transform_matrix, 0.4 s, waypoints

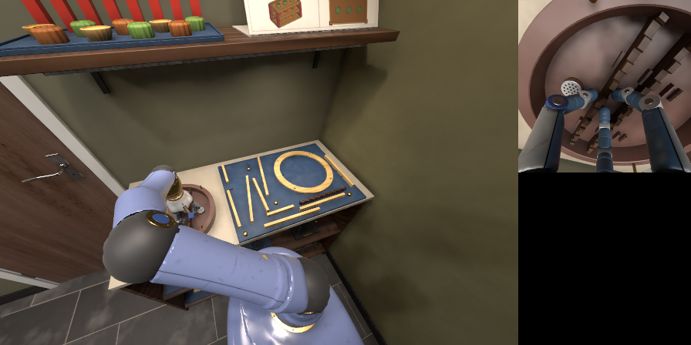R 468 283 880, 6 0 -100, 9 100 0, 25, tips 0 -21 147, 17 10 146, -18 10 146. Base. Camera 15 125 1531, 65 -23 -73, -33 -94 0
matrix: -0.994 0.087 0.063 0.468 0.087 0.996 -0.004 0.283 -0.063 0.002 -0.998 0.880; gripper: 0.025; thumb: 0.000 -0.021 0.147; index: 0.017 0.010 0.146; middle: -0.018 0.010 0.146
base: 0.000 0.000 0.000

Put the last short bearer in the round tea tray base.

matrix: -0.994 0.087 0.063 0.469 0.087 0.996 -0.004 0.283 -0.063 0.001 -0.998 0.883; gripper: 0.026; thumb: 0.000 -0.020 0.147; index: 0.018 0.011 0.146; middle: -0.017 0.011 0.146
